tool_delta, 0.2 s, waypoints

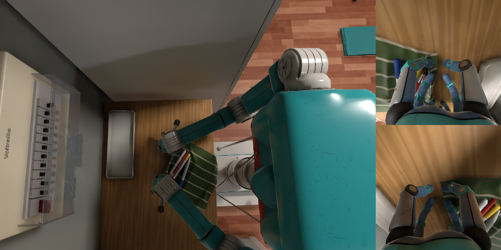R -90 1095 115, -18 98 6, 43 13 -89, 30, tips 0 -22 123, 22 0 123, 0 22 123, -21 0 123. L -110 1075 -54, -19 98 2, -77 -14 -62, 30, tips 0 22 123, 22 0 123, 0 -21 123, -22 0 123. Base. Camera 1111, 0 98 18, 100 0 0

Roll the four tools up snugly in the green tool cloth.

R501501502500500500503i503500501m500502502r500500500 L501499510500500500501t500500499i500500499m500500500r500500499 B500500500
